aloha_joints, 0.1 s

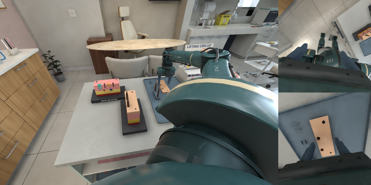R joints 73 84 -90 57 -82 76 14, 344 -693 921, 0 0 -100, -68 -74 0, 65. L joints 153 33 -92 94 -31 114 -106, 257 131 1387, 0 0 -100, 0 -100 0, 110. Torso joints 440. Base. Head -52 40. Camera 82 -67 1377, 47 -60 -64, -79 -62 0
[2.676, 0.583, -1.614, 1.645, -0.543, 1.998, -1.857, 1.00, 1.282, 1.473, -1.565, 0.987, -1.431, 1.321, 0.240, 0.59, 0.440, 0.000, 0.000, 0.000, -0.906, 0.697]

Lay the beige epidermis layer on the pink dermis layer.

[2.676, 0.583, -1.615, 1.645, -0.543, 1.998, -1.857, 1.00, 1.254, 1.461, -1.575, 0.975, -1.412, 1.288, 0.234, 0.59, 0.440, 0.000, 0.000, 0.000, -0.906, 0.697]
